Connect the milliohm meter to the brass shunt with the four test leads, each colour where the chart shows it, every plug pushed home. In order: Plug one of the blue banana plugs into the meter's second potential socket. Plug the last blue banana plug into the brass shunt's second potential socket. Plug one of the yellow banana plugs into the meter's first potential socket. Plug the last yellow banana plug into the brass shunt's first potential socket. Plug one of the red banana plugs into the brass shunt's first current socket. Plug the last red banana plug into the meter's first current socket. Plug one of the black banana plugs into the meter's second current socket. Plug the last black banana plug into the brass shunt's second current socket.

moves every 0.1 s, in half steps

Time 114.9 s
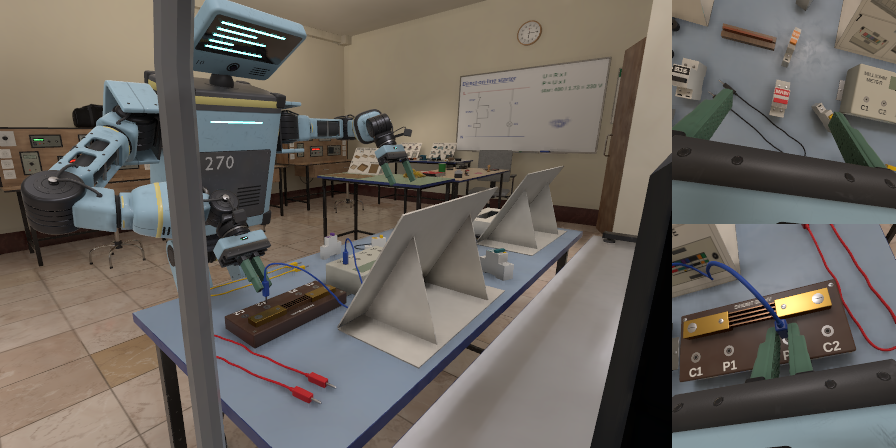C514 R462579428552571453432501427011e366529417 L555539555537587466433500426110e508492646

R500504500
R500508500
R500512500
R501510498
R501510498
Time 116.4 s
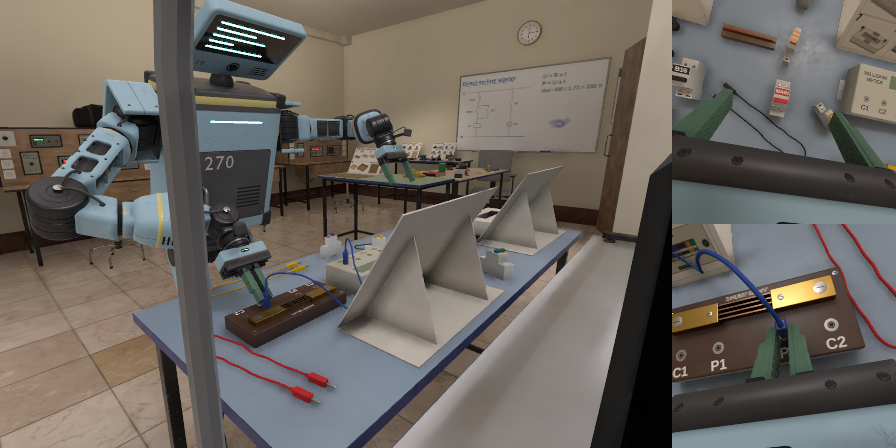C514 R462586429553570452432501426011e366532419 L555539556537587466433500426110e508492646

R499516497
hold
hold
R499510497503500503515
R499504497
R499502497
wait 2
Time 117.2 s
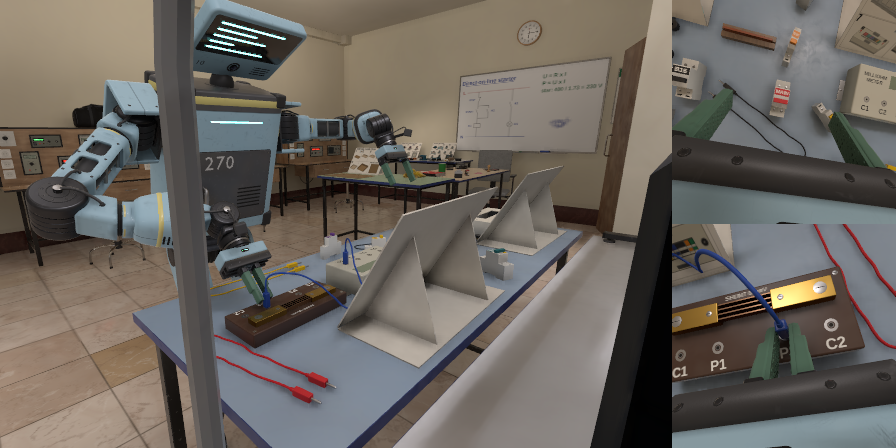C514 R461586428552571452432501426020e366532419 L555539555537587466433500426110e508492646

hold
hold
hold
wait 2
R490490513e499492497
R480474524
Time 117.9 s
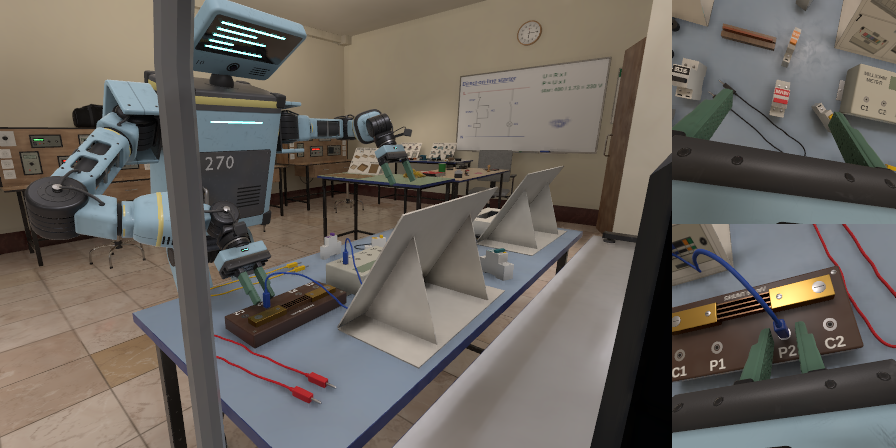C514 R461585429552571453432501426026e366531418 L555539555537587466433500426110e508492646

R475448535508504497500
R476424544520510496500
R487404553537520491500e503476488
R498398563552530487500e518476489
R513408576563536487500e539490496
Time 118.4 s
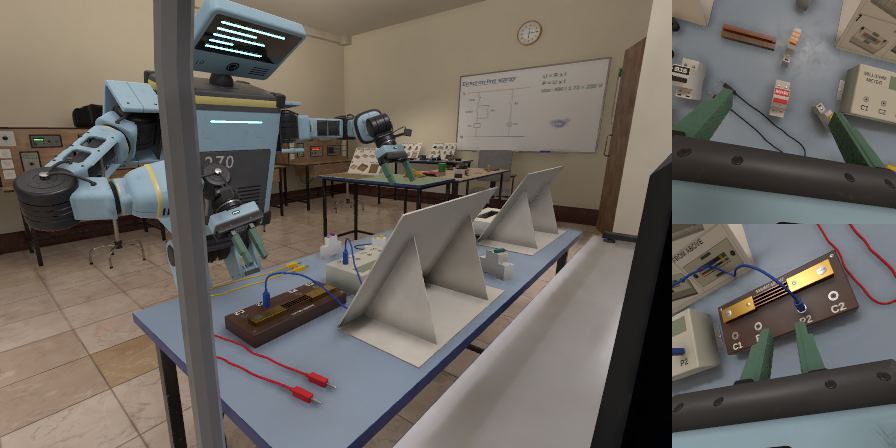C514 R456564442552578464424523439026e366526416 L555539555537587466433500426110e508492646

R521428589567538489500e555510505
R526452598568540491500e562526517
R526472602568540496500e561540526
R526486602569540498500e559548536
R526498602567542502500e551556543
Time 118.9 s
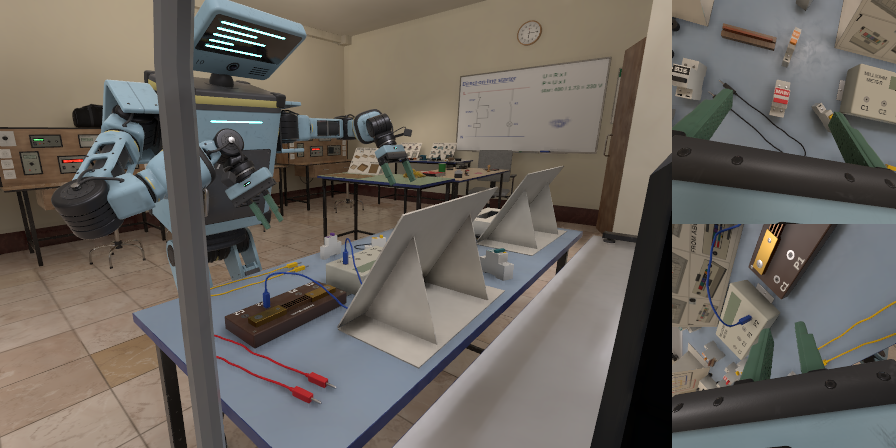C514 R462553468550587498413550495026e381534421 L555539555537587466433500426110e508492646

R526508602567542508500
R527520605566540510500
R525546599566540515500
R524564592563540516500
R518584572556534517500
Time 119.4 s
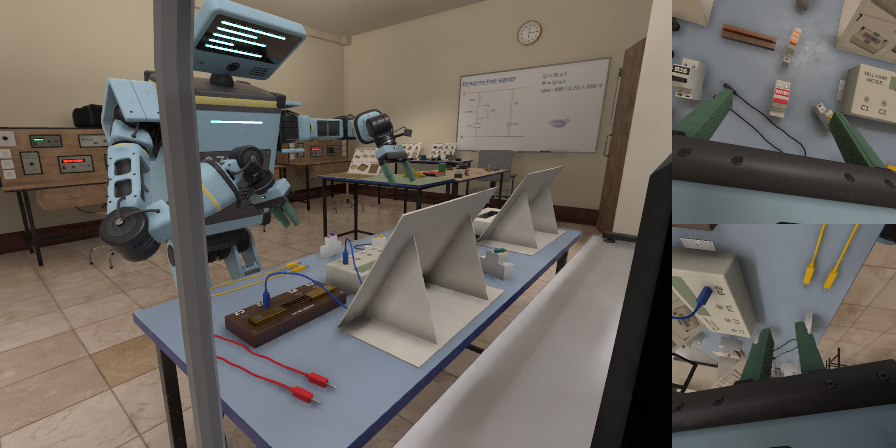C514 R469561495546583532419524553026e388553439 L555539555537587466433500426110e508492646

R511590549545528516500e456554553
R504586526532520512500
R501572512519510506500
R501554503509504504500
R500536500
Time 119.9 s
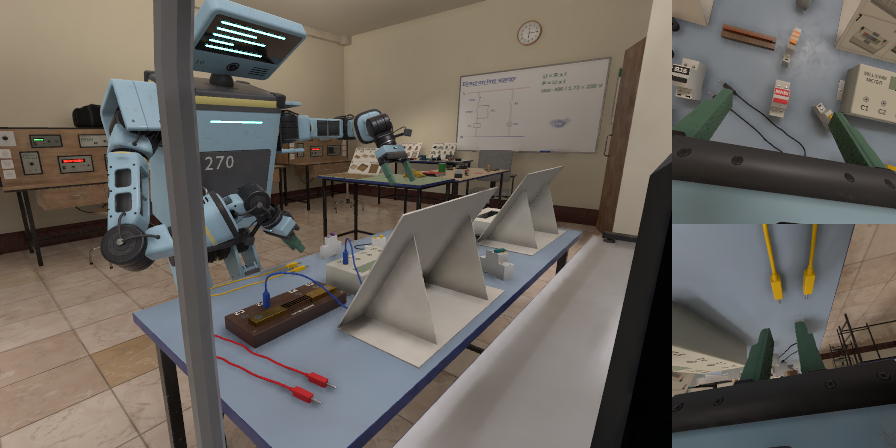C514 R471581502544577547427500568026e378562449 L555539555537587466433500426110e508492646

R500520500
hold
hold
hold
R500516500500508500500
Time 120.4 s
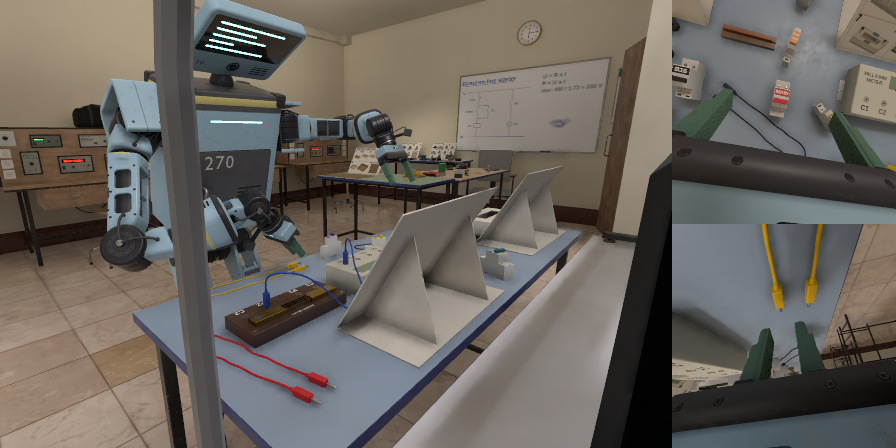C514 R471584502544577547427500569026e378563449 L555539555537587466433500426110e508492646

R499532502500514500500e476520529
R499540502500514500500e471528544
R500536500499510497500e474526547
R499530502e481520537
R499524502500502500500e488512527
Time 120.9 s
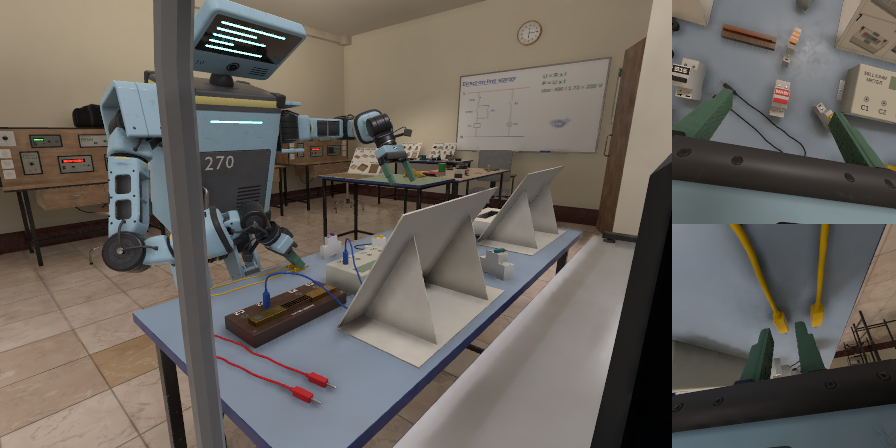C514 R471593502549576543434500575026e372568459 L555539555537587466433500426110e508492646

R500516500e495506515
R501508498
hold
hold
R499500502500500500474
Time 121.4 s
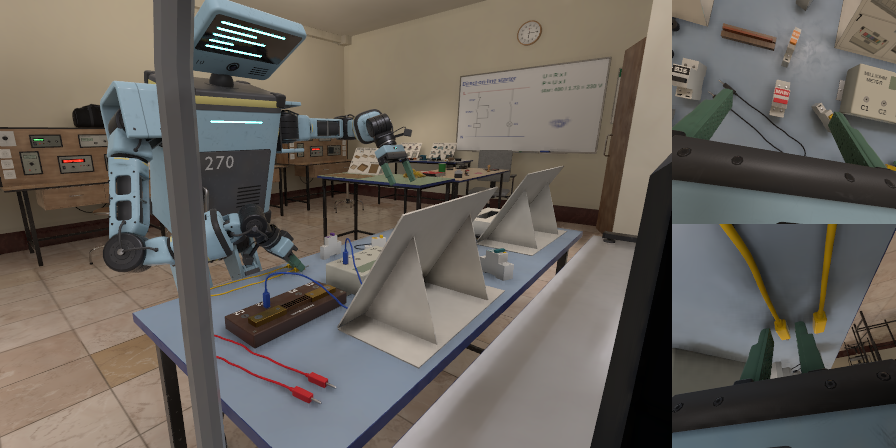C514 R471595502549576542434500575024e371569461 L555539555537587466433500426110e508492646

hold
hold
R500500500
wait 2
R501478498
R503452499498498499500
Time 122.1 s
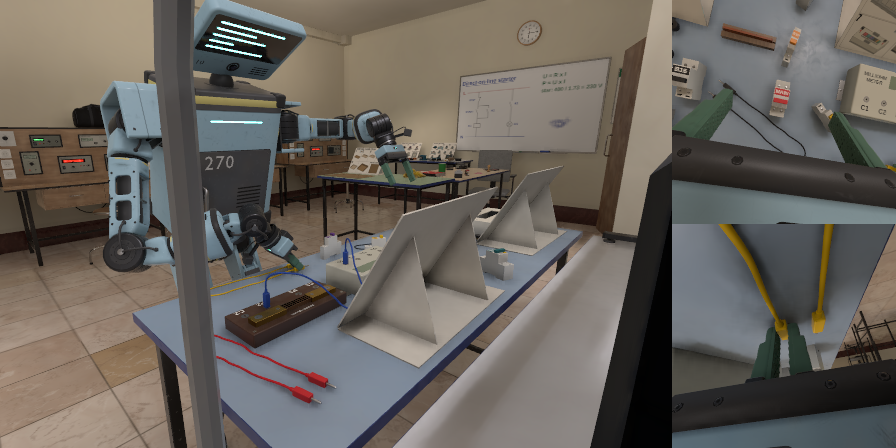C514 R471593502549576542434500575011e371569461 L555539555537587466433500426110e508492646

R503426497491494496500
R506410496480488491500
R510398492464474482500e561470458
R513396491450464475500e575456446
R517402486441460475500
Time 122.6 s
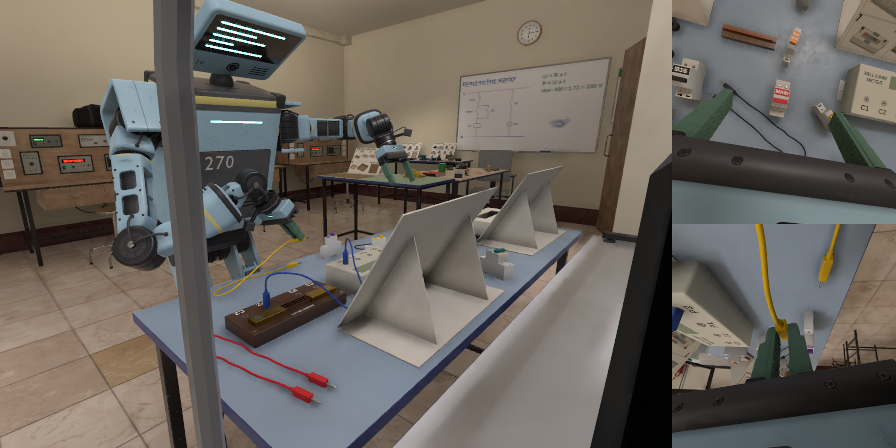C514 R473569501552579531424527559011e384563452 L555539555537587466433500426110e508492646

R522412486440458477500
R529420485438456481500
R534428483438458483500
R545436479438458487500e582414465
R554446478437458489500e576410469
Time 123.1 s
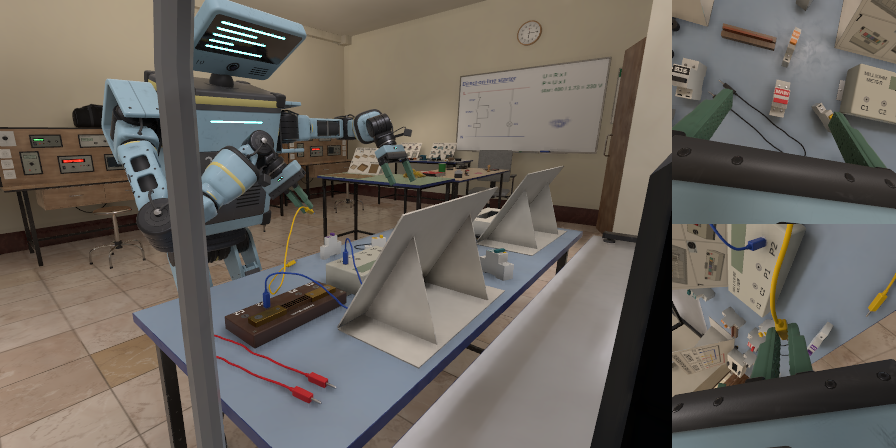C514 R481548496559580507419559500011e407544441 L555539555537587466433500426110e508492646

R564458476436458491500e565412477
R571472475434460494500
R576490473435460497500
R578510474436462501500
R573536476433462502500
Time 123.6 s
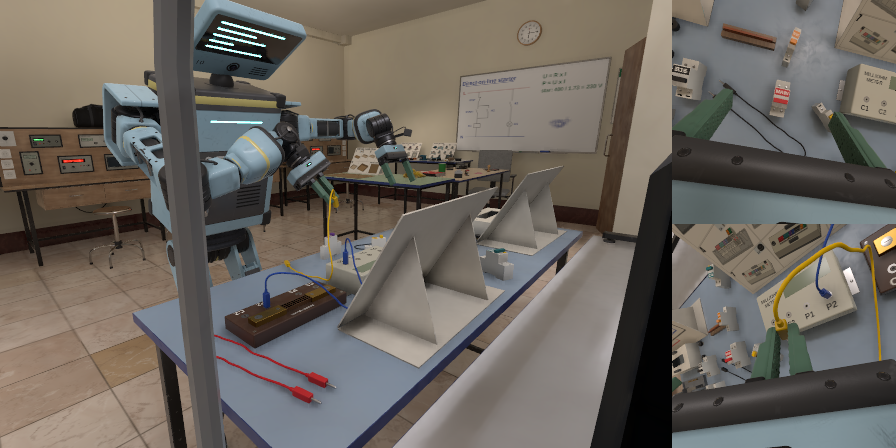C514 R500543489564575482434543438011e422524439 L555539555537587466433500426110e508492646

R564558481434464505500e531464514
R547580484439468508500e523482517
R533590486448472507500e517500521
R518588490469482506500e505518518
R511572494488492501500e500524513
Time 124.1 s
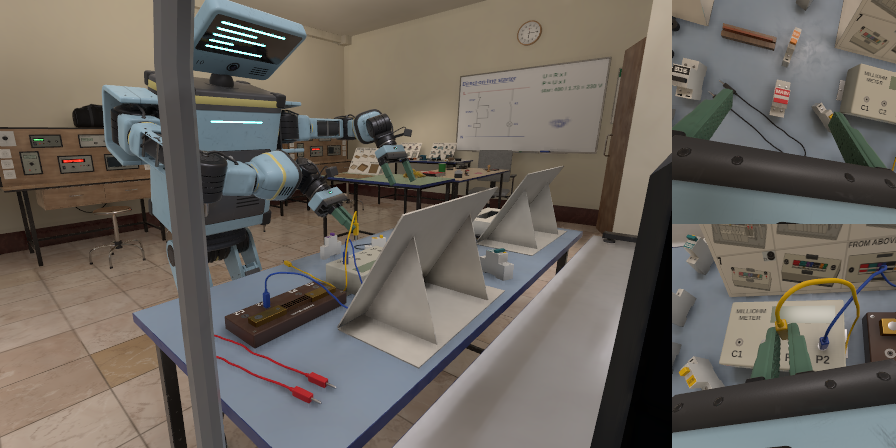C514 R512563485568565465453501412011e428520444 L555539555537587466433500426110e508492646

R505554498497498501500
R503538499500500500500
R502516501
R500506500
hold
hold
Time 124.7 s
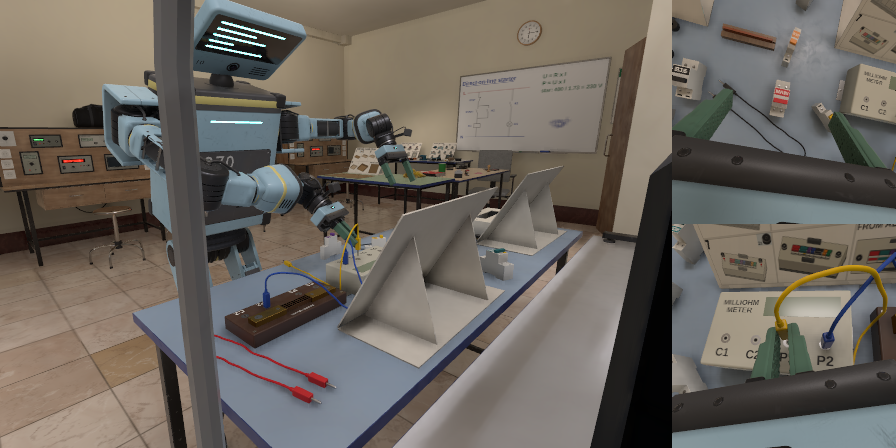C514 R513571484568564465454500411011e427524445 L555539555537587466433500426110e508492646

R499502502
R500506500
R500510500
R500512500
R500512500
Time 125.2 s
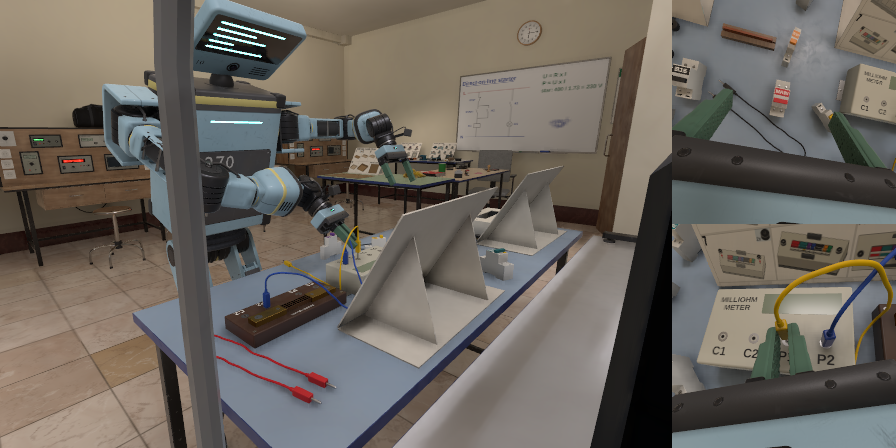C514 R513573484568564465454500411011e427525446 L555539555537587466433500426110e508492646

R500512500
R497512501
R498512499
R498512499
R498514499
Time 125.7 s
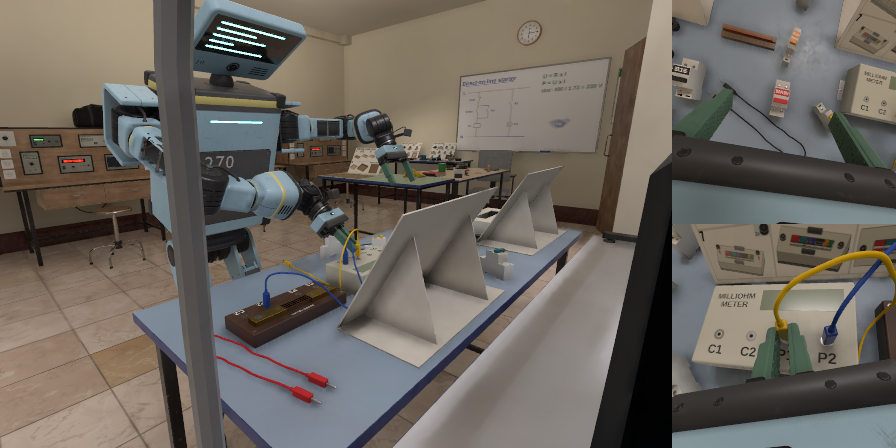C514 R513576484568564465454500411011e426527446 L555539555537587466433500426110e508492646

R498516499
R498516499
R498518499
R499520497
R499522497e501500503
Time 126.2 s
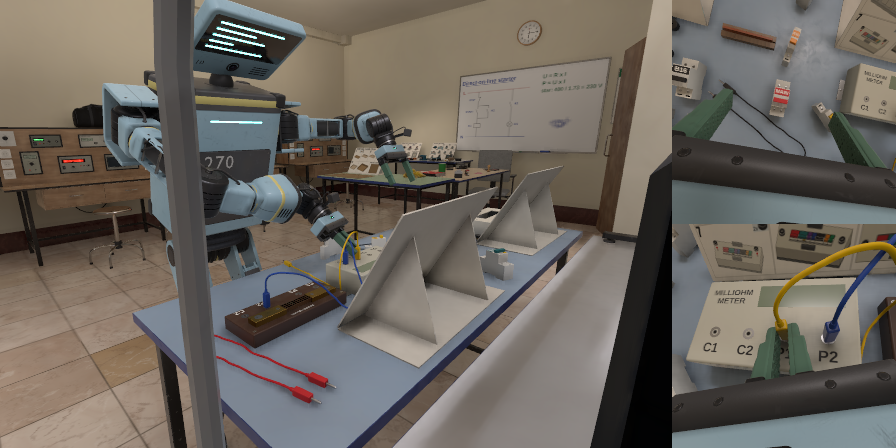C514 R513578485569563464454500411011e426528447 L555539555537587466433500426110e508492646

hold
hold
R499514497500500504515
R499510497
R501502498
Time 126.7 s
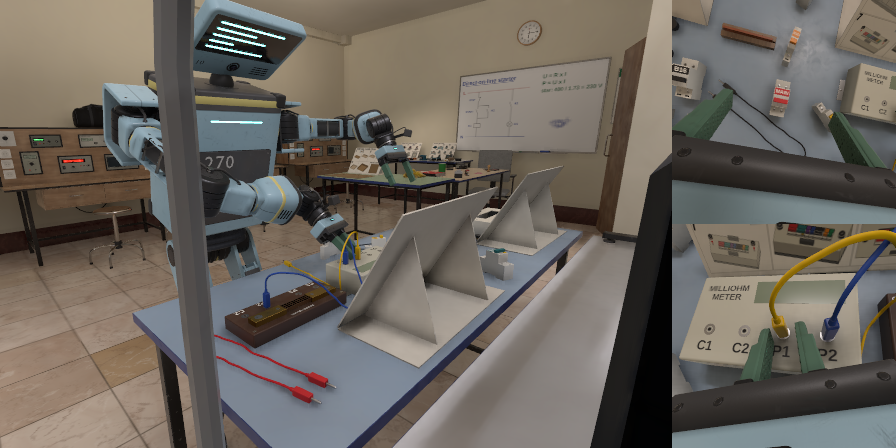C514 R513580484568564464454500411026e426528447 L555539555537587466433500426110e508492646

R502488501
hold
hold
hold
R486492507
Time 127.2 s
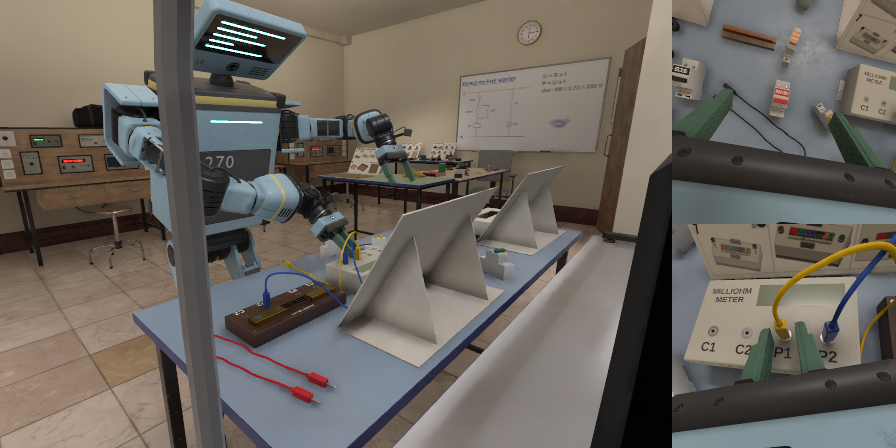C514 R513578484568564464454500411026e426527447 L555539555537587466433500426110e508492646

R466478517504502502500
R449454525511502509500
R439436532524504520500e496476476
R433428535539506535500e497472477
R427434539553510548500e495482482
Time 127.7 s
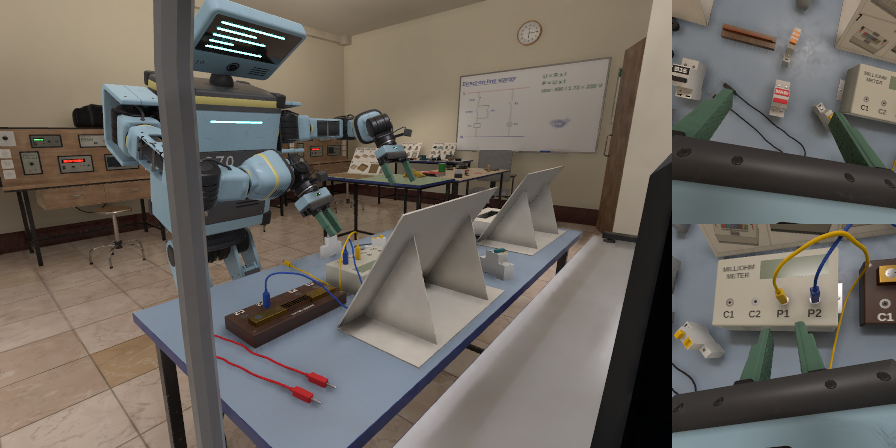C514 R498564492553582478450510414026e425524442 L555539555537587466433500426110e508492646

R421450543557512554500e493498492
R414470549557514559500e491516500
R410490549556514561500e489532506
R410506549553514562500e484530501
R413524546551514563500e478530499
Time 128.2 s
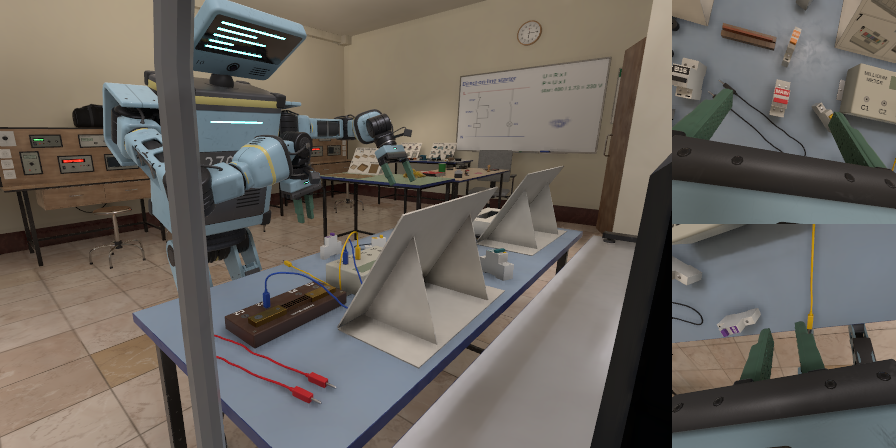C514 R474559505503598522432518429026e421528441 L555539555537587466433500426110e508492646

R418538544549514566500e473546507
R431562536547514565500
R447576529542512561500
R465580519531508547500
R481570513519504531500
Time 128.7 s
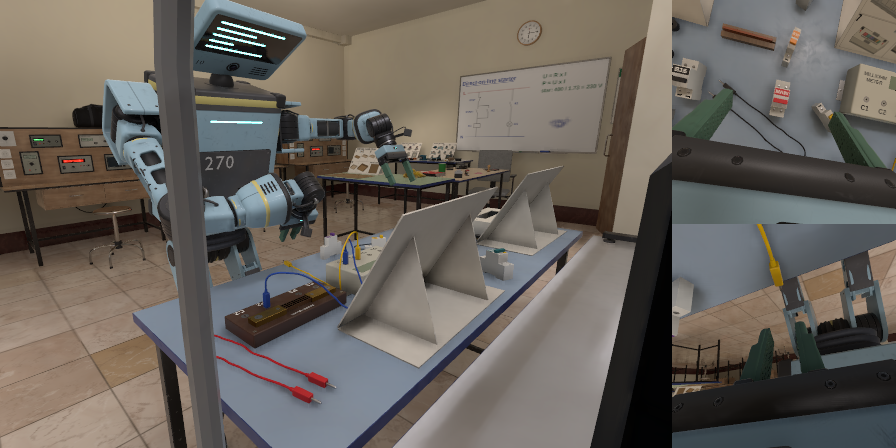C514 R460577513461574555419502441026e414543446 L555539555537587466433500426110e508492646

R490554507509502515500
R497538503502500505500
R500520500
hold
hold
hold
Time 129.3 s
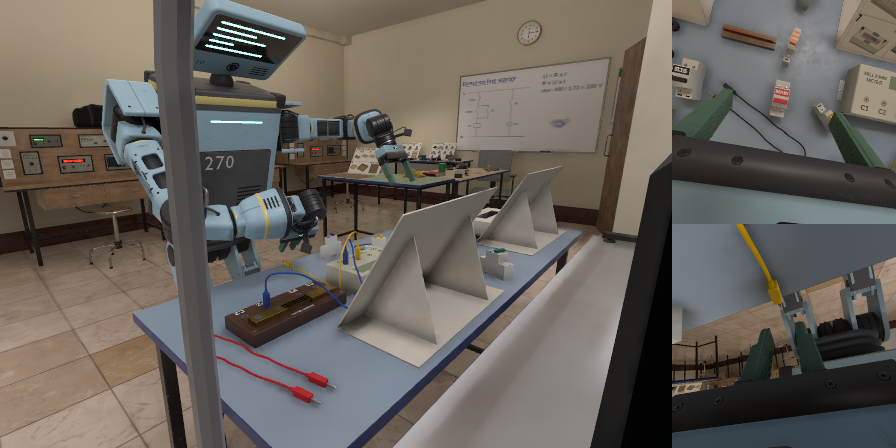C514 R459583513458571557419500441026e413546449 L555539555537587466433500426110e508492646

R501524498
R501546498
R500548500
R502538501
R502528501
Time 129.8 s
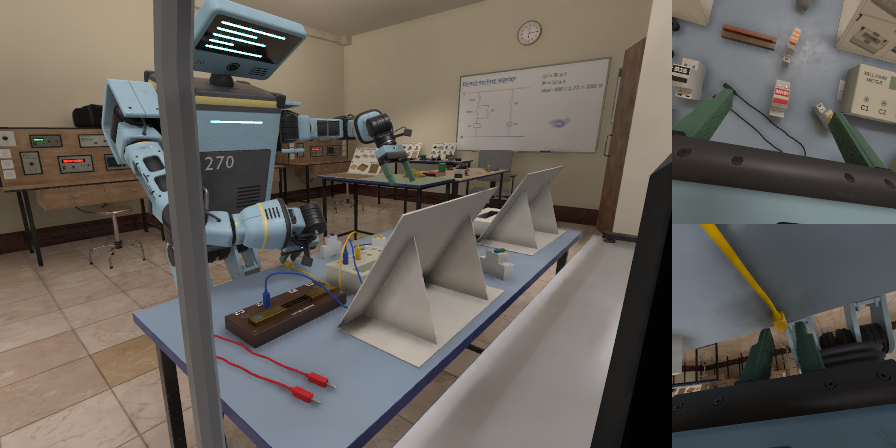C514 R460593513458571557419500441026e412548451 L555539555537587466433500426110e508492646

R500518500
R501508498
hold
hold
R500500500500500500474
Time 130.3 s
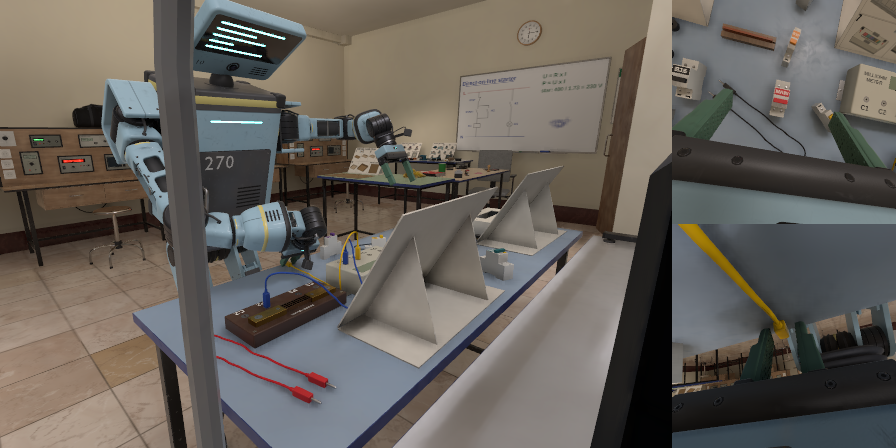C514 R460595513458571557419500441026e412549452 L555539555537587466433500426110e508492646

hold
hold
hold
hold
hold
R500478500
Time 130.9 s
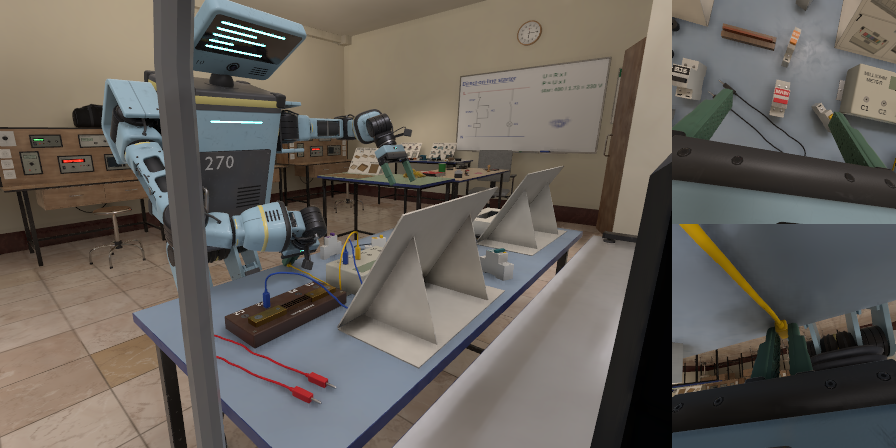C514 R460595513458571557419500441011e412549452 L555539555537587466433500426110e508492646

R500452500501500498500
R503426497499492488500
R510410493493484477500e518460471
R518394489485474460500e527442464
R524386482480468447500
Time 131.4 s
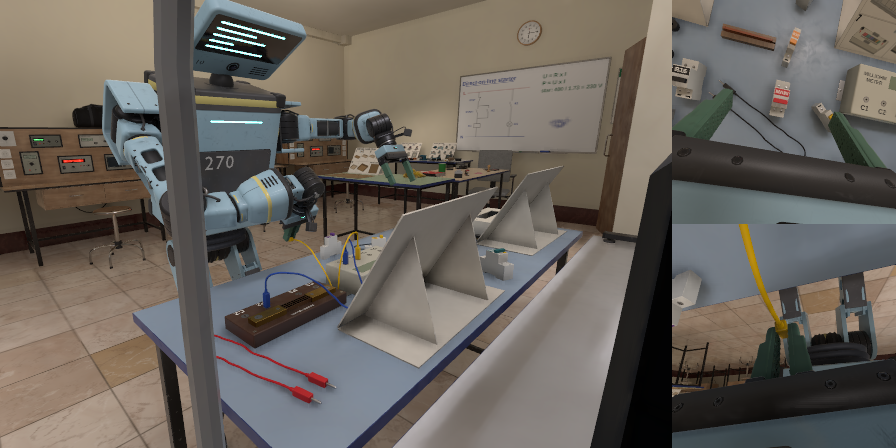C514 R462572511469583546430512430011e415541445 L555539555537587466433500426110e508492646

R531388475475470440500
R540390465471474434500
R549396450467482432500
R557404434467494432500
R564420413467504437500
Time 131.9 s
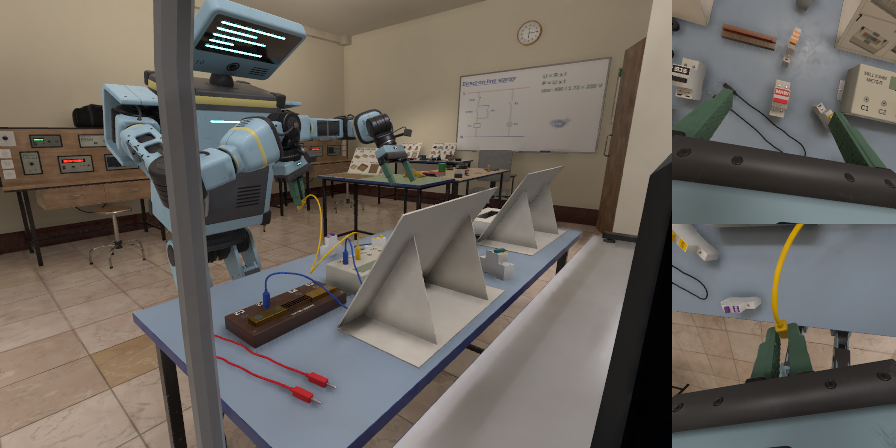C514 R475544498520597517454524414011e419521435 L555539555537587466433500426110e508492646

R569436393465514442500
R567454377464524448500
R559474371466528454500e455476460
R542498365466530463500e447492463
R521520367469530472500e444506468
